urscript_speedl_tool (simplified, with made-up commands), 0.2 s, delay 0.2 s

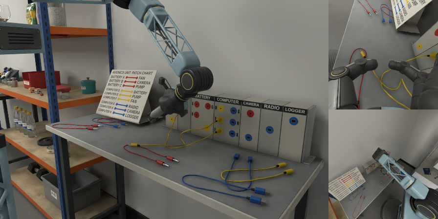R -23 279 1016, -46 62 64, 72 -16 67, 24, tips 0 -25 158, 30 125 157, 0 22 160, -30 125 157. Base. Camera 412, 0 24 97, 100 1 0

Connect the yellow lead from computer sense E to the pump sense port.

speedl(in_tool([0.010, -0.080, 0.100, 0.56, 0.09, -0.48]), a=5)
rq_move(215)
set_thumb([0.000, 0.000, 0.000])
set_index([0.000, 0.000, 0.000])
set_middle([0.000, 0.000, 0.000])
set_ring([0.000, 0.000, 0.000])
set_base([0.000, 0.000, 0.00])
